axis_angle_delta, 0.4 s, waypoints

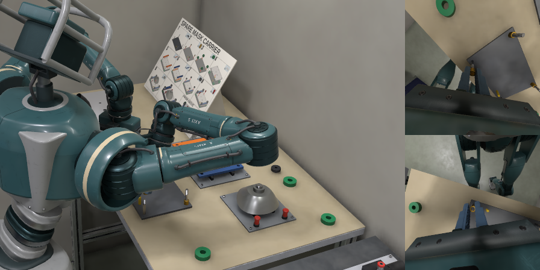R 233 -122 91, -41 -4 -91, -11 99 0, 13. L 309 61 83, 0 0 -100, 30 -96 0, 13. Base. Camera -671 -1014 1002, 68 54 -50, 65 -76 6

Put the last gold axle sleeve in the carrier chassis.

right position: -0.5 -0.2 -1.1; rotation: -0.35 0.88 -0.31 0.1; gripper: 0.0
left position: 0.0 0.1 -1.3; rotation: -0.18 0.76 -0.62 0.1; gripper: 0.0
base: 0.0 0.0 0.0
